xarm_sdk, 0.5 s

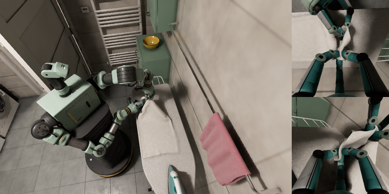R 267 400 971, 19 96 -20, 98 -20 0, 2, tips 0 -8 144, 7 6 143, -7 6 143. L 314 422 1052, 0 0 -100, -95 30 0, 4, tips 0 10 145, 7 -4 145, -9 -9 141. Camera 746 -144 2005, -38 47 -80, 81 58 -4
right.set_servo_cartesian([267.2, 399.6, 970.9, -179.6, -78.3, 78.2])
right.set_gripper_position(9)
right.move_thumb(0.0, -7.6, 143.6)
right.move_index(7.4, 6.0, 143.1)
right.move_middle(-7.4, 5.6, 143.0)
left.set_servo_cartesian([314.0, 421.8, 1052.0, 179.9, -0.2, -107.4])
left.set_gripper_position(26)
left.move_thumb(0.0, 10.0, 145.5)
left.move_index(6.7, -4.0, 144.9)
left.move_middle(-9.4, -8.7, 141.3)

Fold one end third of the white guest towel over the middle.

right.set_servo_cartesian([277.9, 403.4, 967.5, -179.8, -78.3, 78.4])
right.set_gripper_position(99)
right.move_thumb(0.0, 12.0, 131.2)
right.move_index(-15.9, -9.3, 123.8)
right.move_middle(16.3, -9.5, 123.8)
left.set_servo_cartesian([317.1, 473.9, 1013.9, 180.1, -0.1, -93.6])
left.set_gripper_position(98)
left.move_thumb(0.0, -13.9, 130.2)
left.move_index(-21.8, 12.8, 120.4)
left.move_middle(7.9, 5.1, 127.7)
